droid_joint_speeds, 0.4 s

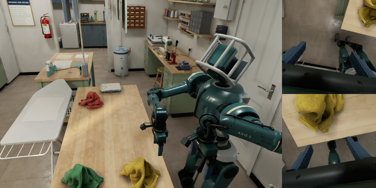R joints 79 -2 -79 85 78 -100 85, 395 97 1059, 0 0 -100, 1 -100 0, 84. L joints 9 109 12 120 117 -98 33, 312 376 1221, 0 0 -100, 0 -100 0, 110. Torso joints 497. Base. Camera 636 864 1790, -16 -88 -46, -99 17 2

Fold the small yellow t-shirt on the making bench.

[-0.17, -0.10, -0.15, -0.20, -0.18, 0.19, -0.09, 0.64, 0.00, 0.00, 0.00, 0.00, 0.00, 0.00, 0.00, 0.00, -0.001, 0.000, 0.000, 0.000]
